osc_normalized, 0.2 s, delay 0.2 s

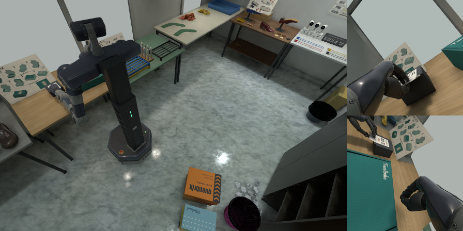R 627 -90 921, 0 0 -100, 64 77 0, 0, tips 16 47 122, 21 52 126, 8 49 125, -13 51 122, -27 53 109. L 557 275 861, 70 0 -72, -72 0 -70, 4, tips 15 -40 122, 21 -58 124, 4 -60 126, -13 -56 122, -27 -56 109. Base. Camera -930 407 1976, 36 -47 -80, -75 -66 5

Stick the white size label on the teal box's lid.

[0.000, 0.000, 0.000, 0.000, 0.000, 0.000, 1.00, 0.000, 0.000, 0.000, 0.000, 0.000, 0.000, 0.000, 0.000, 0.000, 0.000, 0.000, 0.000, 0.000, 0.000, 0.000, 0.007, 0.001, 0.022, 0.000, 0.000, 0.000, 1.00, 0.001, -0.017, -0.003, -0.003, 0.014, -0.004, 0.000, 0.000, 0.000, 0.004, 0.008, -0.001, 0.000, 0.000, 0.000, 0.000, 0.000, 0.000]
